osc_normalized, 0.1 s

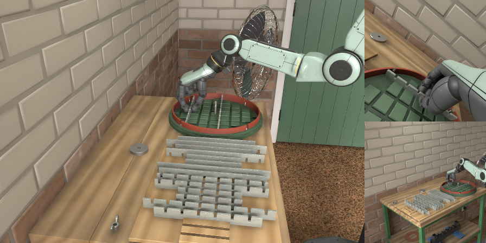R 570 -341 31, 6 -1 -100, 95 -31 6, 5, tips 19 45 147, 30 70 149, 8 69 149, -13 51 67. Base. Camera 776 733 514, -14 -88 -44, -99 16 -1

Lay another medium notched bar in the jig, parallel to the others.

[0.000, 0.000, 0.023, 0.000, 0.000, 0.000, 0.92, 0.000, 0.000, 0.000, 0.000, 0.000, 0.000, 0.000, 0.000, 0.000, 0.000, 0.000, 0.000, 0.000, 0.000, 0.000]
